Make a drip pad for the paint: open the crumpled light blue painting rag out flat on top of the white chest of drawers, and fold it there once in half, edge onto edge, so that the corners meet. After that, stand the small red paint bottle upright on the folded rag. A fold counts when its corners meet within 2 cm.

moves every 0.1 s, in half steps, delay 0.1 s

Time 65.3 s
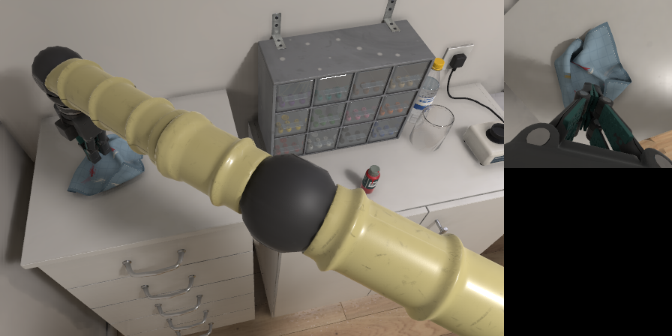C555 R410668383494600503578507438000e508600308

R496548501
R498542499
R501522498
hold
hold
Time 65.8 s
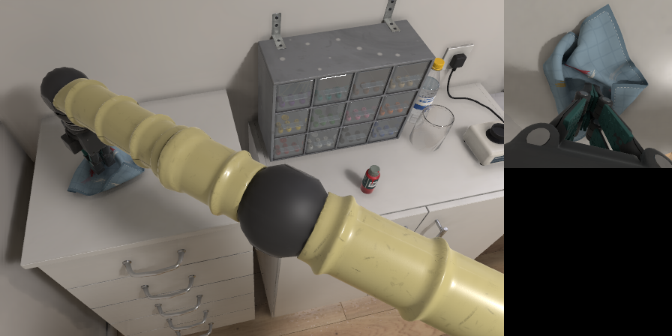C555 R409678383495600504575506434000e507604308

hold
R500500500
R500504500
R501508498
R501512498
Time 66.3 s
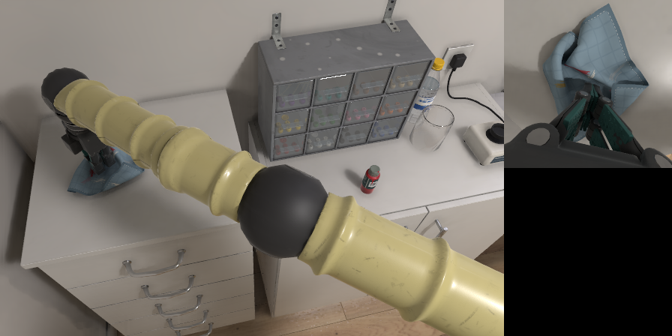C555 R409679383495600504575506435000e507605308

R500510500
R500510500
R500510500
R500500500
hold
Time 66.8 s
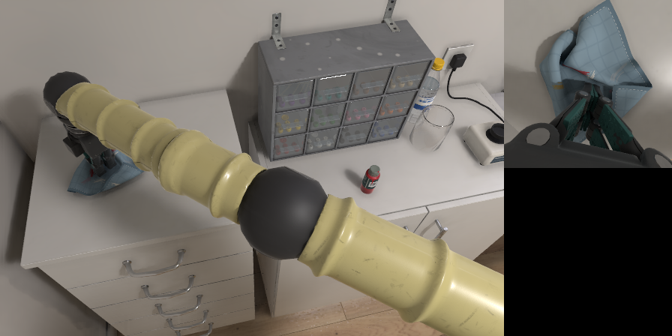C555 R409680383495600504575507435000e507606308

R500500500
hold
hold
hold
R510496488499502502500
R522494477
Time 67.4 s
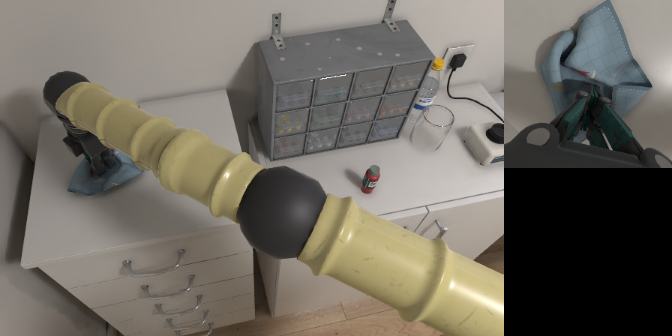C555 R410680382494600503575507434000e507603306

R531494466500500500500
R538496464499500498500
R540498464497500495500
R542498465497500495500
R543498463e509440469
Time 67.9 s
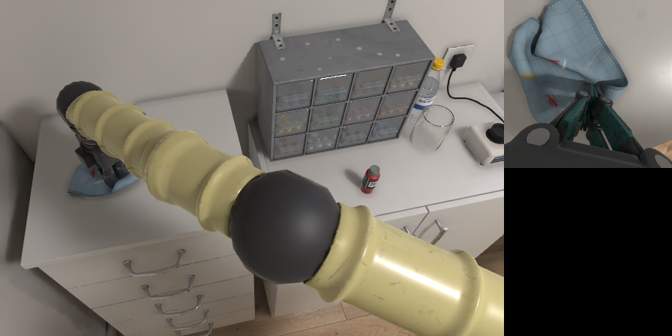C555 R420680373496600502575505434000e506586292

R541498460499500496500e518438482
R541498462497500495500e521444487
R540500464497500495500e520450489
R535500469e520454496
R527498473499500498500e516464501
